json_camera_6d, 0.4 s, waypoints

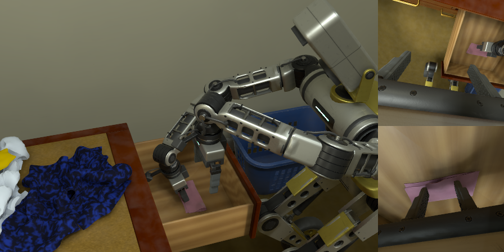R -23 234 1668, 27 68 69, -37 -59 72, 50. L 43 121 1234, -3 78 62, -31 -60 74, 110. Camera 1802, 3 -78 -62
{"right": {"position": [-0.023, 0.234, 1.668], "rotation": [-0.891, 0.444, -0.092, -0.368, -0.589, 0.719], "gripper": 0.050}, "left": {"position": [0.043, 0.121, 1.234], "rotation": [-0.952, 0.171, -0.255, -0.306, -0.599, 0.740], "gripper": 0.110}}

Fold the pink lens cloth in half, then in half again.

{"right": {"position": [-0.025, 0.244, 1.676], "rotation": [-0.883, 0.462, -0.077, -0.371, -0.589, 0.718], "gripper": 0.050}, "left": {"position": [0.044, 0.121, 1.234], "rotation": [-0.952, 0.171, -0.255, -0.306, -0.599, 0.740], "gripper": 0.110}}
